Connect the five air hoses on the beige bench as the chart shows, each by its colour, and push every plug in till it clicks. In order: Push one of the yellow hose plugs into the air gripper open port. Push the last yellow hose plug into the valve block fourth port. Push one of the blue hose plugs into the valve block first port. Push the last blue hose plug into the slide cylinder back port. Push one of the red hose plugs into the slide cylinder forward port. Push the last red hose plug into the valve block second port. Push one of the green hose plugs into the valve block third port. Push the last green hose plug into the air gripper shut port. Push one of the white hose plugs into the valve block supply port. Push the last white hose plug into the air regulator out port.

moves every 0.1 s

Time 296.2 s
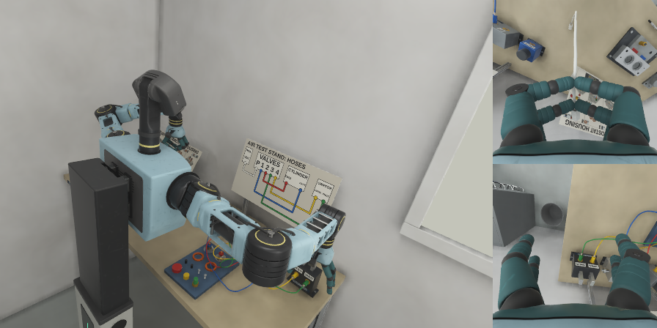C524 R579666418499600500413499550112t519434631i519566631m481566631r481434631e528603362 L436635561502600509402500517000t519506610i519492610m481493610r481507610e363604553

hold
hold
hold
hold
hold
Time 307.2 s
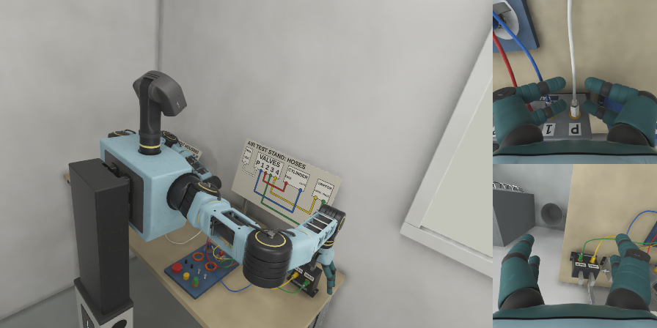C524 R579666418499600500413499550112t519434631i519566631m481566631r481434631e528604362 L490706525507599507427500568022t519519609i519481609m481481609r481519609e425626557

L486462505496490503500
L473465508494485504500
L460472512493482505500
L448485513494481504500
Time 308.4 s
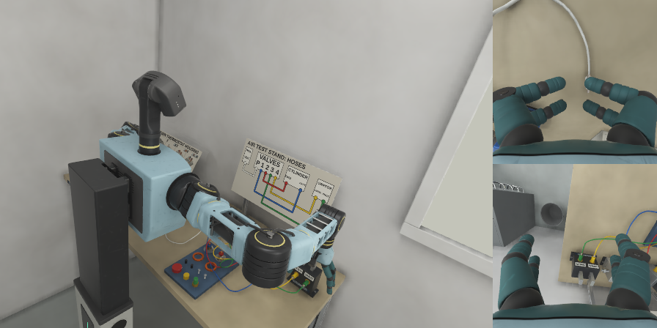C524 R579666418499600500413499550112t519434631i519566631m481566631r481434631e528604362 L446707532500600500403500523022t519519609i519481609m481481609r481519609e382623561

L472533492500491501500e487508494
L484523494
L492512496500498500500
hold
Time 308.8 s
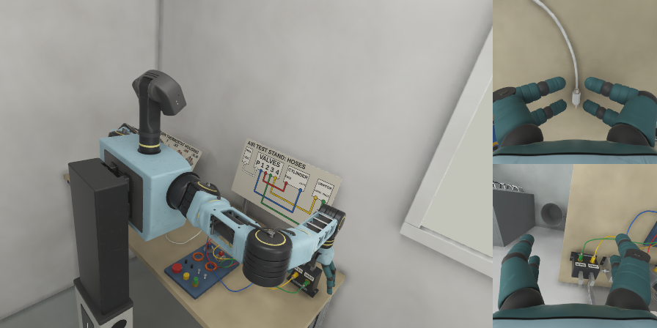C524 R579666418499600500413499550112t519434631i519566631m481566631r481434631e528603362 L441714530500600500401500517022t519519609i519481609m481481609r481519609e379625559

L498501499
hold
hold
L498504499
L497509499
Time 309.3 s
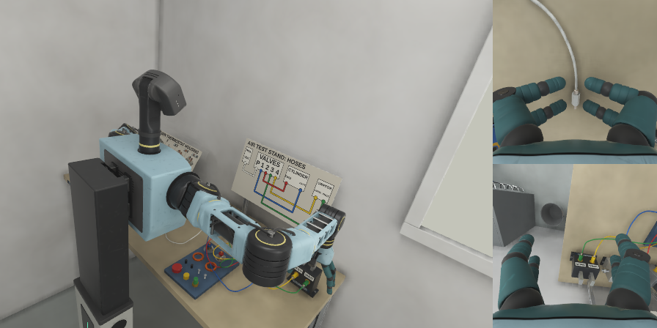C524 R579666418499600500413499550112t519434631i519566631m481566631r481434631e528603362 L440714530500600500401500517022t519519609i519481609m481481609r481519609e379625559

L496512499
L496514499
L497514500
L498514500
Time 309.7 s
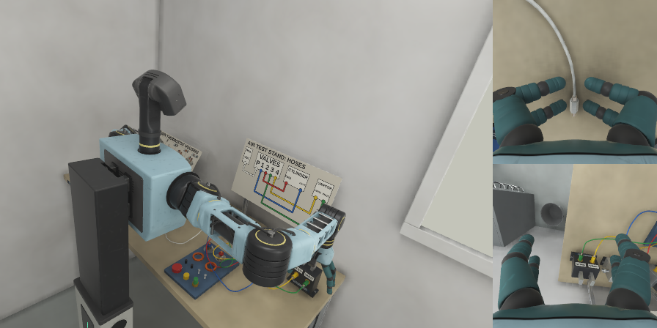C524 R579666418499600500413499550112t519434631i519566631m481566631r481434631e528603362 L440719530500600500401500517022t519519609i519481609m481481609r481519609e379627559

L498514499
L499513500
L499510499
hold
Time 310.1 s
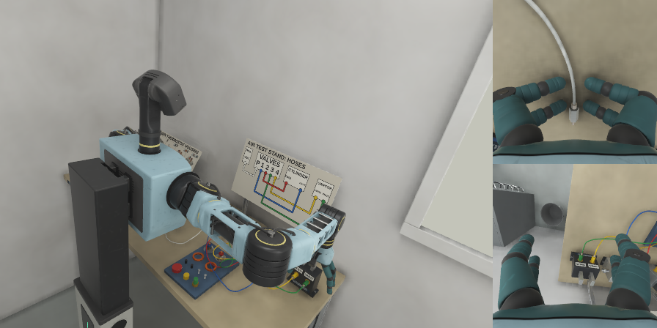C524 R579666418499600500413499550112t519434631i519566631m481566631r481434631e528603362 L440722530500600500401500517022t519519609i519481609m481481609r481519609e381629559

hold
L498501500
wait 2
Lt500495500i500505500m500505500r500495500
hold
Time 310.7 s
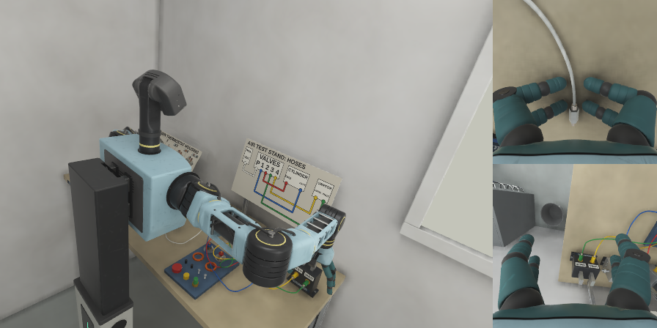C524 R579666418499600500413499550112t519434631i519566631m481566631r481434631e528603362 L440723530500600500401500517017t519516609i519483609m481483609r481517609e381629559

Lt500495500i500505500m500505500r500495500
Lt500495500i500505500m500505500r500495500
Lt500495500i500505500m500505500r500495500
Lt500495500i500505500r500495500
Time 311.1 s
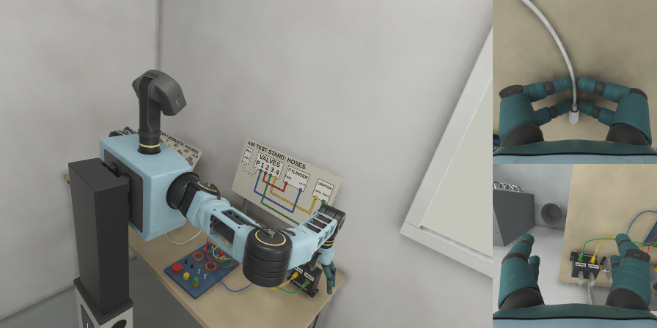C524 R579666418499600500413499550112t519434631i519566631m481566631r481434631e528603362 L439723530500600500401500517005t519510609i519489609m481489609r481511609e381629559

Lt500495500i500505500m500504500r500496500
Lt500495501i500504501m500504501r500496501
Lt500495500i500505500m500504500r500496500
Lt500500499i500500499m500505500r500495500
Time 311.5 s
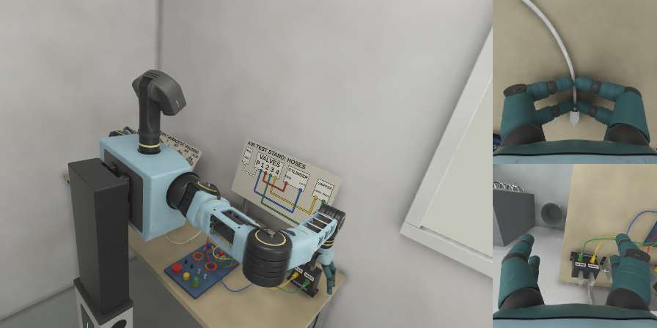C524 R579666418499600500413499550112t519434631i519566631m481566631r481434631e528603362 L439722530500600500401500517000t519507610i519491610m481492610r481508610e380629559

L499500500t500501499i500500499m500506499r500494499
L500497500t500498498i500503498m500502498r500498498
L499493500t500495498i500506497m500504496r500495496
L499490500i500505497
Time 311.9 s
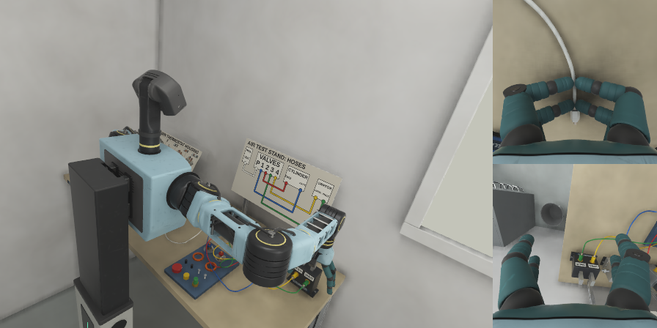C524 R580666418499600500413499550112t519434631i519566631m481566631r481434631e528603362 L440721530500600500401500517000t519507610i519491610m481492610r481508610e380629559

L499487500t500497498i500504498m500503497r500497497
L499487499
L499487500
L499487500
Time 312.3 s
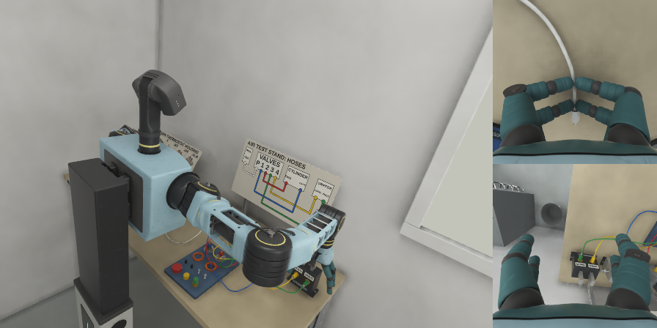C524 R579666418499600500413499550112t519434631i519566631m481566631r481434631e528603362 L440717530500600500401500517000t519507610i519491610m481492610r481508610e379627559

L499489500
hold
hold
hold
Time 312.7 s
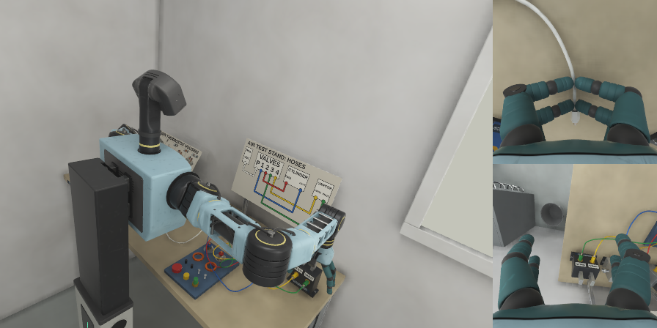C524 R579666418499600500413499550112t519434631i519566631m481566631r481434631e528603362 L440715530500600500401500517000t519507610i519491610m481492610r481508610e378626559

hold
hold
hold
hold
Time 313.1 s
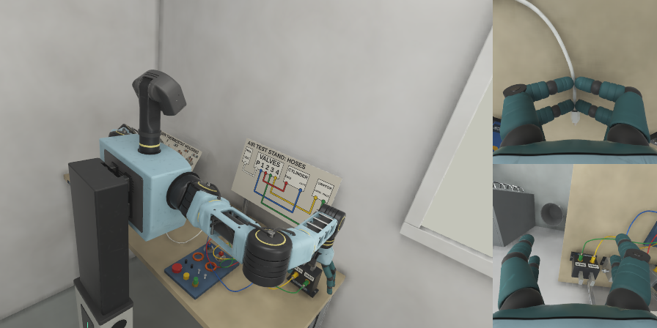C524 R579666418499600500413499550112t519434631i519566631m481566631r481434631e528603362 L440715530500600500401500517000t519507610i519491610m481492610r481508610e378626559

hold
hold
hold
hold
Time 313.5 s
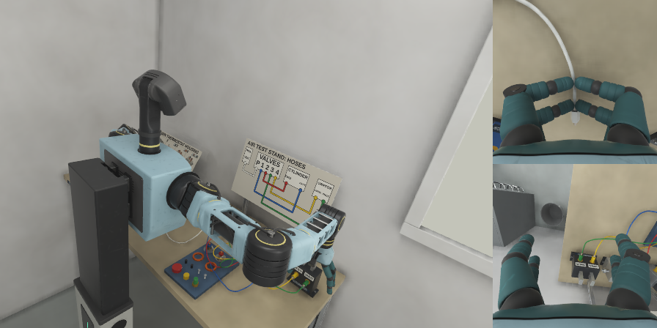C524 R579666418499600500413499550112t519434631i519566631m481566631r481434631e528603362 L440715530500600500401500517000t519507610i519491610m481492610r481508610e378626559

hold
hold
hold
hold
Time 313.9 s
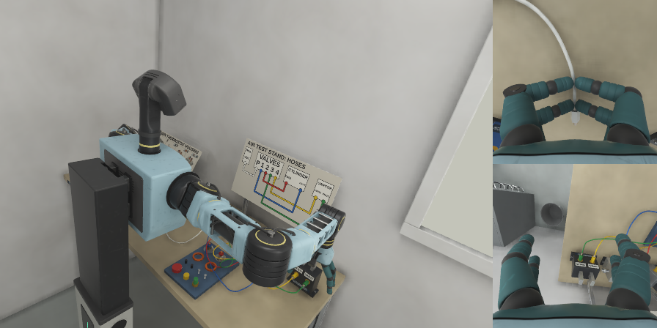C524 R579666418499600500413499550112t519434631i519566631m481566631r481434631e528603362 L440715530500600500401500517000t519507610i519491610m481492610r481508610e378626559

hold
hold
hold
hold
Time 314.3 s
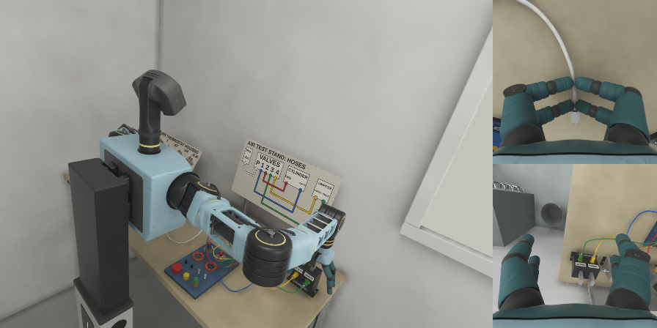C524 R579666418499600500413499550112t519434631i519566631m481566631r481434631e528603362 L440715530500600500401500517000t519507610i519491610m481492610r481508610e378626559

hold
hold
hold
hold
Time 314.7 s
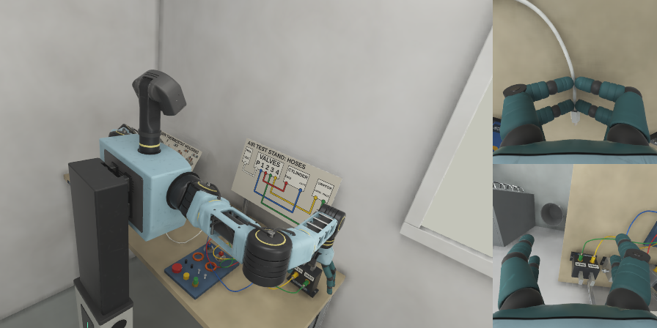C524 R579666418499600500413499550112t519434631i519566631m481566631r481434631e528603362 L440715530500600500401500517000t519507610i519491610m481492610r481508610e378626559

hold
hold
hold
hold
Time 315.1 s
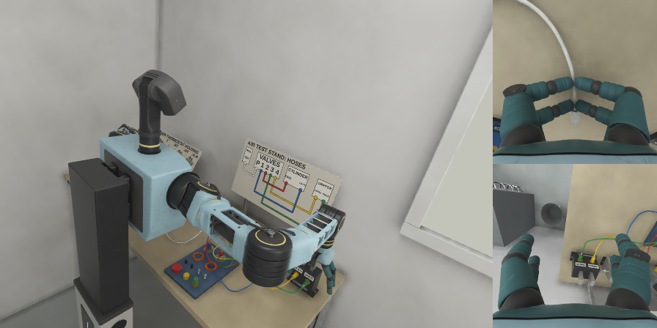C524 R579666418499600500413499550112t519434631i519566631m481566631r481434631e528603362 L440715530500600500401500517000t519507610i519491610m481492610r481508610e378626559

Lm500504498
Lt500497498
Lr500496498
hold
L499499500m500504497r500496497
